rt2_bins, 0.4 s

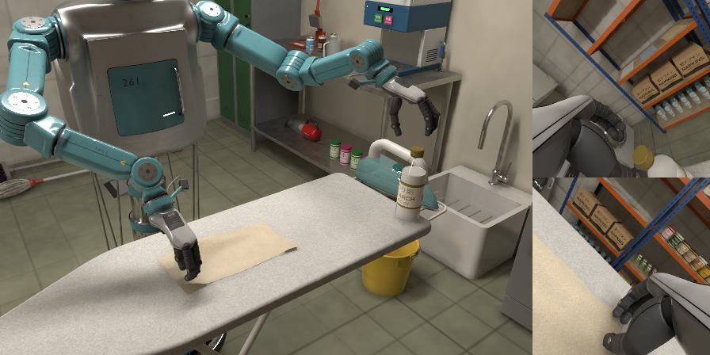R 582 -122 913, 7 1 -100, 100 6 7, 25, tips 15 27 124, 21 66 125, 4 67 126. L 655 479 1124, 24 9 -97, -91 -34 -25, 60, tips 15 -9 125, 21 -84 125, 4 -84 125. Camera 1356 -431 1564, -74 49 -46, 56 83 0

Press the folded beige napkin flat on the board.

0 132 124 114 128 128 128 189 128 128 128 128 128 128 128 128 128 128 128 128 128 128 128 95 128 128 128 128 128 128 128 128 128
